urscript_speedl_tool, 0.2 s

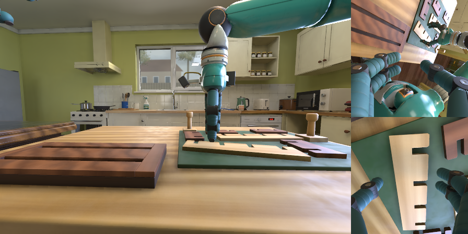R 87 55 320, 0 100 0, 27 0 96, 83, tips 0 -51 145, 12 50 147, -12 50 147. L -234 -149 201, 66 71 25, 66 -71 25, 30, tips 0 26 144, 12 -21 145, -12 -21 145. Base. Head -21 4. Camera 110, 0 8 100, 100 0 0

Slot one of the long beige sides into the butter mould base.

speedl(in_tool([0.004, 0.002, 0.017, 0.00, 0.00, 0.00]), a=5) # right
rq_move(86) # right
set_thumb([0.000, 0.000, 0.000]) # right
set_index([0.000, 0.000, 0.000]) # right
set_middle([0.000, 0.000, 0.000]) # right
speedl(in_tool([0.000, 0.000, 0.000, 0.00, 0.00, 0.00]), a=5) # left
rq_move(183) # left
set_thumb([0.000, 0.024, 0.007]) # left
set_index([0.000, -0.029, 0.006]) # left
set_middle([0.000, -0.029, 0.006]) # left
set_base([0.000, 0.000, 0.00])
set_head([0.00, 0.00])
